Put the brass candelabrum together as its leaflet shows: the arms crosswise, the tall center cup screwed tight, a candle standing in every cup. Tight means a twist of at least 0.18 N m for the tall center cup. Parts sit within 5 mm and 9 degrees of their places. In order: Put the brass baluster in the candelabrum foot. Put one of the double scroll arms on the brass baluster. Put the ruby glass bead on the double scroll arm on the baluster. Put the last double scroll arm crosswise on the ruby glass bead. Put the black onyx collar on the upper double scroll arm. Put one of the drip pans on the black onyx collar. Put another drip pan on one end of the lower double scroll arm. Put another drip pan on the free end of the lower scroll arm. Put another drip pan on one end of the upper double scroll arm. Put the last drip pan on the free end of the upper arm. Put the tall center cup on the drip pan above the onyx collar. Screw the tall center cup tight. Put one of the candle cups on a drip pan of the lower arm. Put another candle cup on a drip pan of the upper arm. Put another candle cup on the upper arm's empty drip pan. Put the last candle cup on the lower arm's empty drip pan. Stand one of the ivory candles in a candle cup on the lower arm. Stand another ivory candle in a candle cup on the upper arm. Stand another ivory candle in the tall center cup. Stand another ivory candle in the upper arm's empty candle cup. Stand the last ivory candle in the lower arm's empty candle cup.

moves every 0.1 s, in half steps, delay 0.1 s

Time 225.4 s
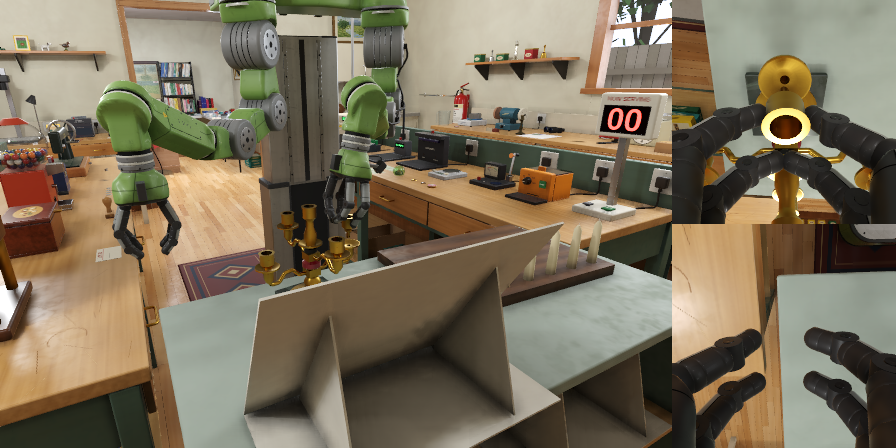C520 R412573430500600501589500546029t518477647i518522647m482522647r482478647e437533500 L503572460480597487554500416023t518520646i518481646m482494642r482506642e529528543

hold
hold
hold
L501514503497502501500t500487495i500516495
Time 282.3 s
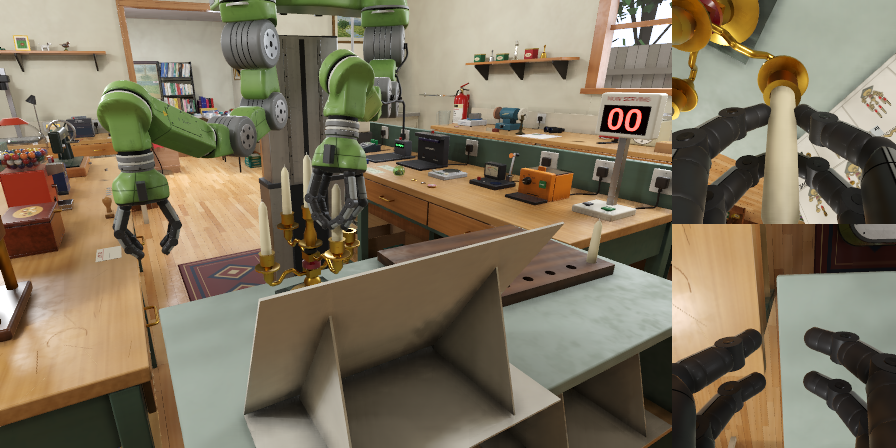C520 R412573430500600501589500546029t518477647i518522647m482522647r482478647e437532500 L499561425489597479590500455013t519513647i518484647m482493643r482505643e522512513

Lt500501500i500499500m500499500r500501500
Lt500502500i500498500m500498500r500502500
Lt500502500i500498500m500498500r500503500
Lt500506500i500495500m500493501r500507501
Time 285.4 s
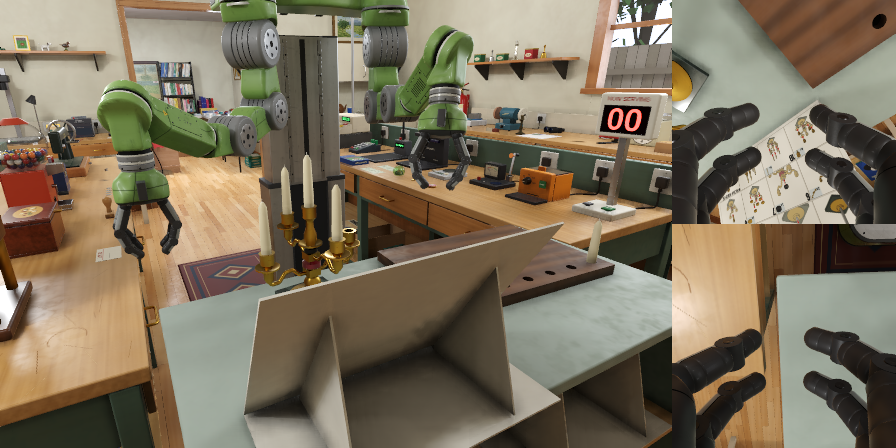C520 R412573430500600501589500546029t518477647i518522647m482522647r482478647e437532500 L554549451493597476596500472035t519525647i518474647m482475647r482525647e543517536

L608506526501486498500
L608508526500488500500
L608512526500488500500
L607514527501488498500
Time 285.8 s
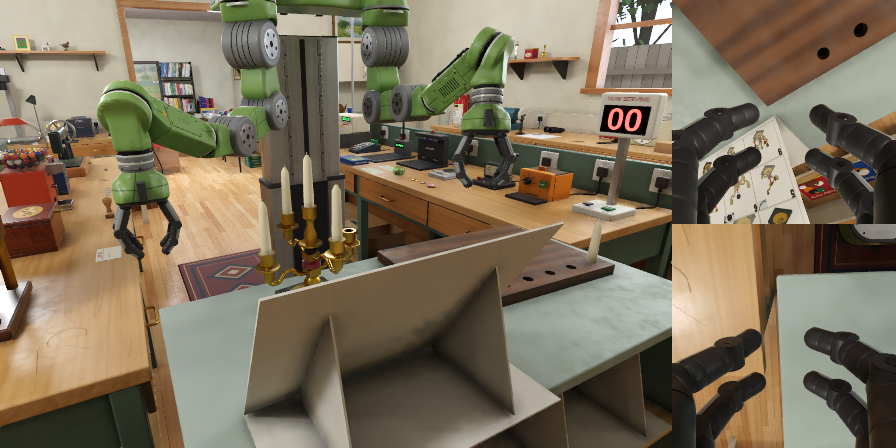C520 R412573430500600501589500546029t518477647i518522647m482522647r482478647e437532500 L577550455494597476598501481035t519525647i518474647m482475647r482525647e551517537

Re499494497 L608516530499486497500e543506498
L608518530498486499500e544508499
L606522529498488499500
L603524527499488497500
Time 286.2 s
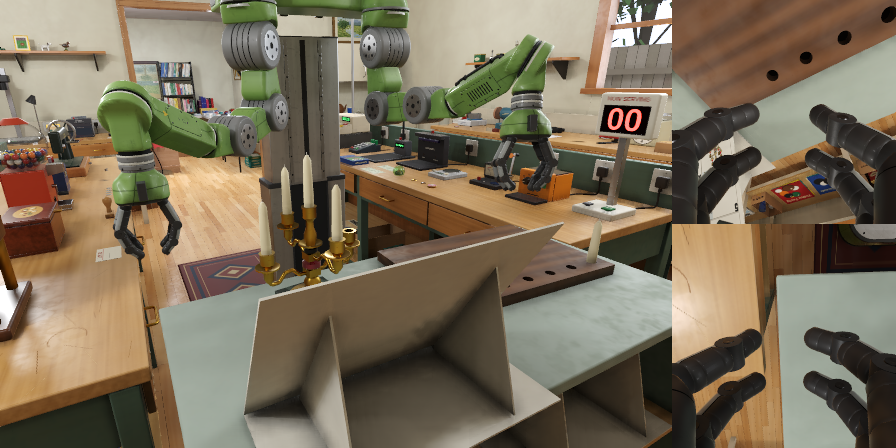C520 R412573430500600501589500546029t518477647i518522647m482522647r482478647e437532500 L600554461497597476600501490035t519525647i518474647m482475647r482525647e560519537

L601530525501488498500
L601532525501488498500
L601534525499488497500
L601540525499486497500
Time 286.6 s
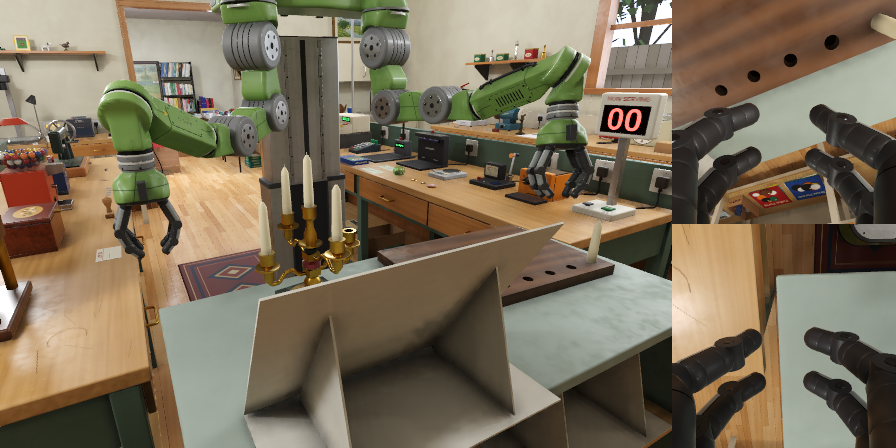C520 R412573430500600501589500546029t518477647i518522647m482522647r482478647e437532500 L622560466499597476600501499035t519525647i518474647m482475647r482525647e570518536

L600544524498486499500
L598544523497488498500
L592540524498488496500
L573534521499490497500
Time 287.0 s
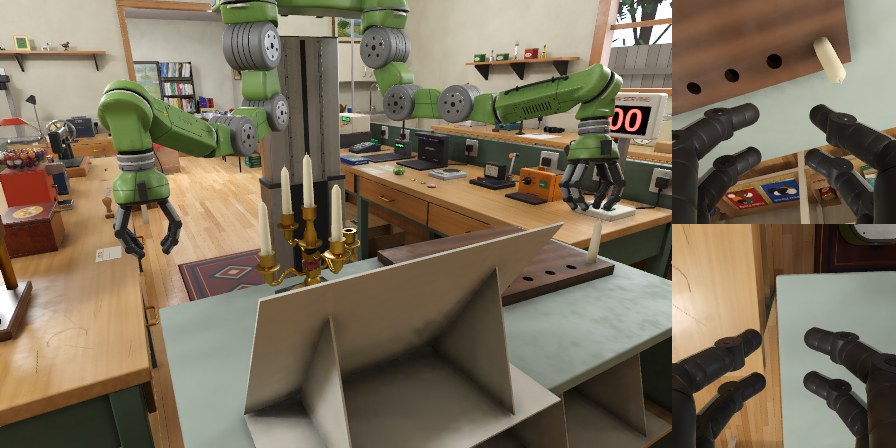C520 R412573430500600501589500546029t518477647i518522647m482522647r482478647e437532500 L643569471501597476600501508035t519525647i518474647m482475647r482525647e582518535

L550526515499494497500
L524514507
hold
hold
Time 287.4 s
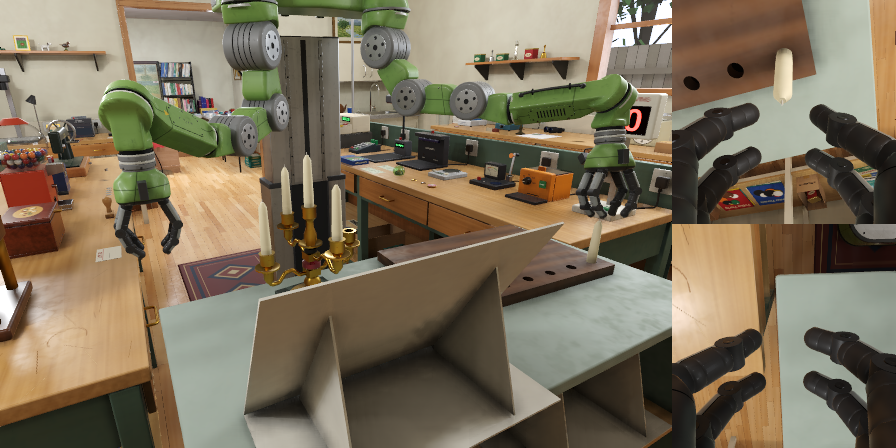C520 R413573430500600501589500546029t518477647i518522647m482522647r482478647e437532500 L653573473502597476599501512035t519525647i518474647m482475647r482525647e589516535

hold
hold
hold
L498502499
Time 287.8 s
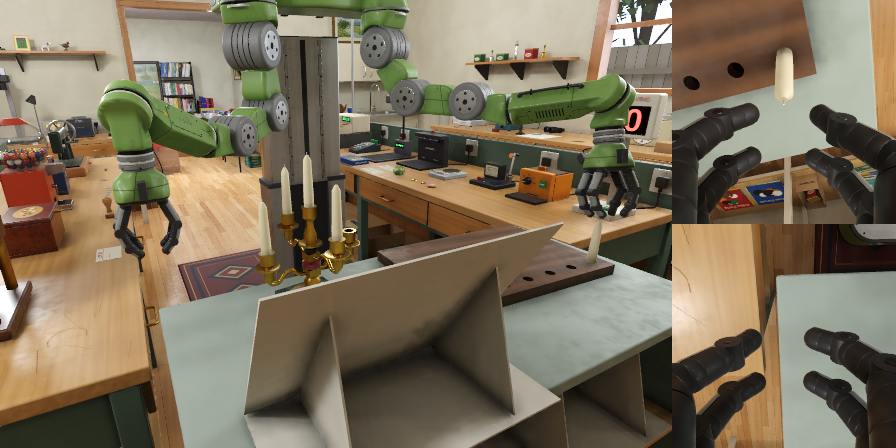C520 R412573430500600501589500546029t518477647i518522647m482522647r482478647e437532500 L652573473503597476599500512035t519525647i518474647m482475647r482525647e589516535

hold
hold
hold
L497522501e498494499
L497544501
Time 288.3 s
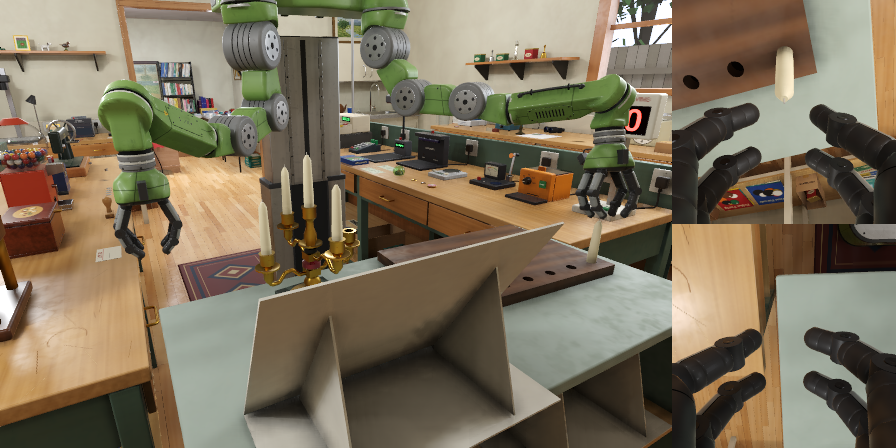C520 R412573430500600501589500546029t518477647i518522647m482522647r482478647e437532500 L652573473503597476599500512035t519525647i518474647m482475647r482525647e589516535

L497558501
L500560500
L502562501
L501562503
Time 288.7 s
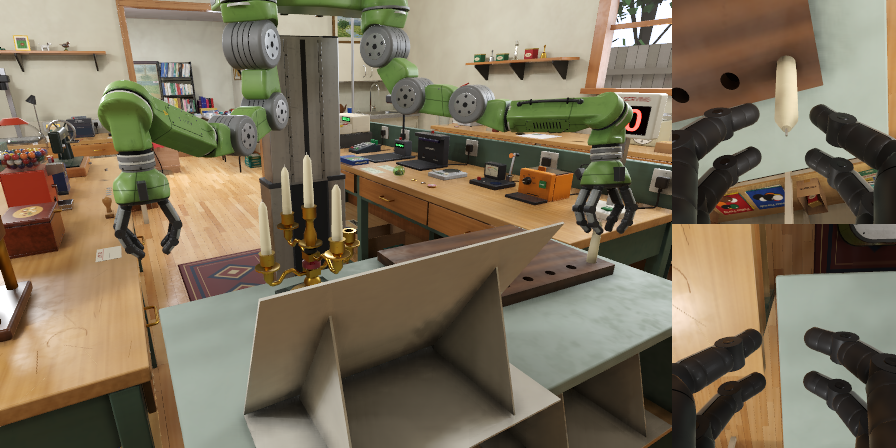C520 R412573430500600501589500546029t518477647i518522647m482522647r482478647e437532500 L652584473502597476599501512035t519525647i518474647m482475647r482525647e589519535

L499556504
L498546503
L498526503
hold
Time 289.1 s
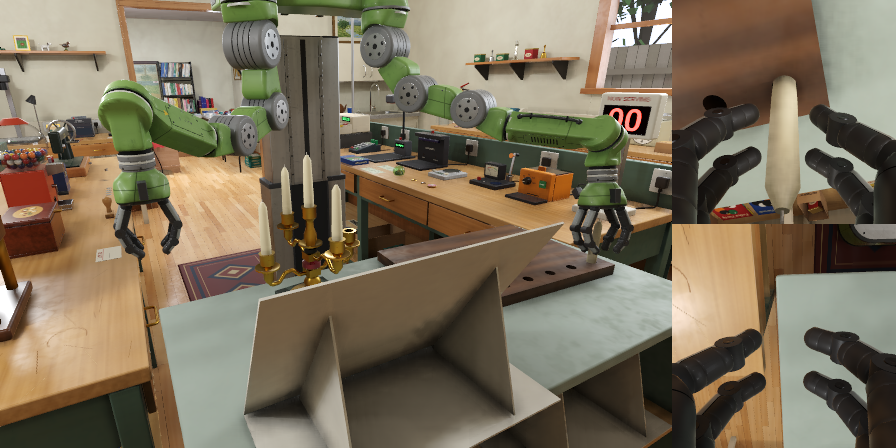C520 R412573430500600501589500546029t518477647i518522647m482522647r482478647e437531500 L652596473502597476599501512035t519525647i518474647m482475647r482525647e590521534

L500500500
Lt500496500i500503500m500503500r500497500
L499502502t500490500i500509500m500509500r500492500
Lt500487500i500513500m500512500r500488500
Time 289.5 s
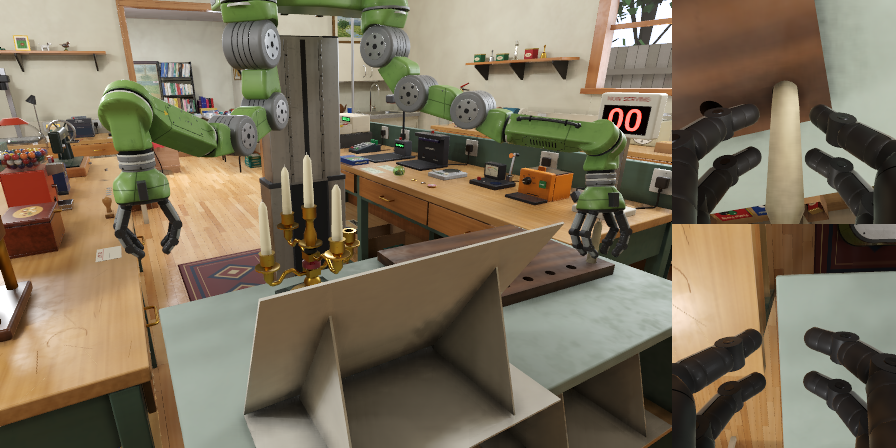C520 R412573430500600501589500546029t518477647i518522647m482522647r482478647e437532500 L652597473503597476599500512034t519525647i518475647m482475647r482524647e590522534

Lt500494500i500512500m500511500r500489500
Lt500494500i500506500m500506500r500495500
Lt500496498i500504498m500502499r500498499
Lt500491496i500508496m500506497r500494497
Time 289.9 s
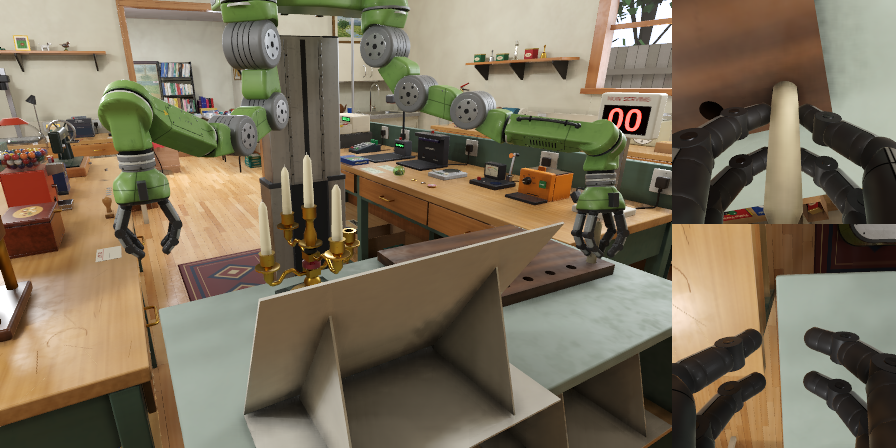C520 R412573430500600501589500546029t518477647i518522647m482522647r482478647e437531500 L652597473503597476599500512015t519516648i518485648m482487647r482513647e590522534

Lt500488495i500515494m500511495r500489495
Lt500488495i500517493m500512494r500488495
Li500518493m500509496
L499496502
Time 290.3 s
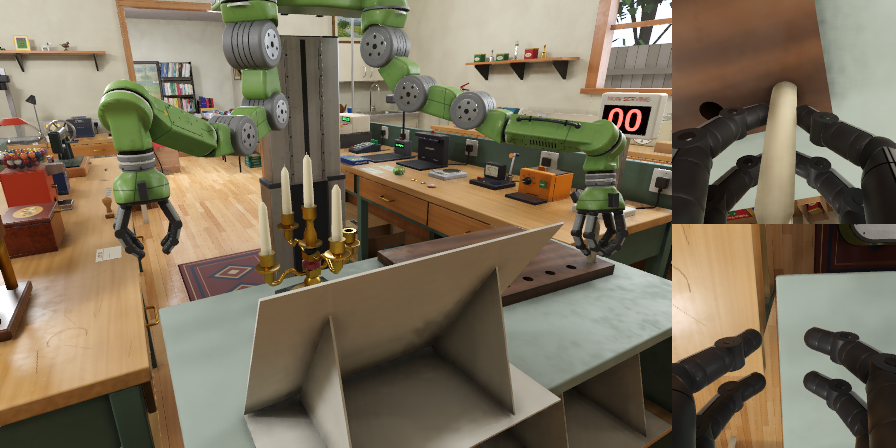C520 R412573430500600501589500546029t518477647i518522647m482522647r482478647e437532500 L652597473503597476599500512013t519513647i518484647m482494644r482506643e590522534

L498478503
L498460503
L498454503
L498458503
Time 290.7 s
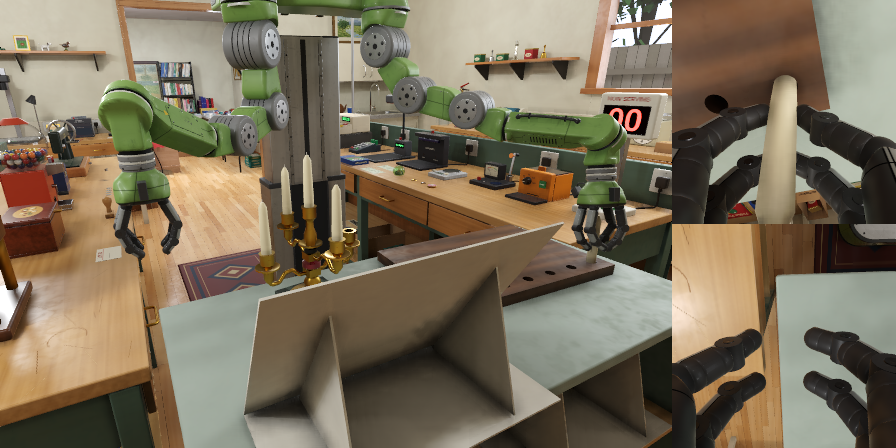C520 R413573430500600501589500546029t518477647i518522647m482522647r482478647e437531500 L652593473503597476599500512013t519513647i518484647m482494643r482506643e589522535

L499476502
hold
hold
L476494500
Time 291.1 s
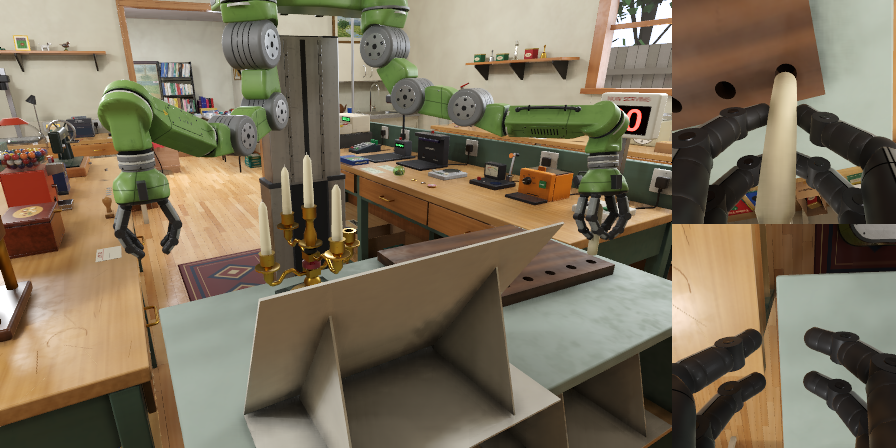C520 R412573430500600501589500546029t518477647i518522647m482522647r482478647e437532500 L652587473503597476599500512013t519513647i518484647m482494643r482506643e589520535

L450488499
L420484496
L401480493500502500500
L389478492
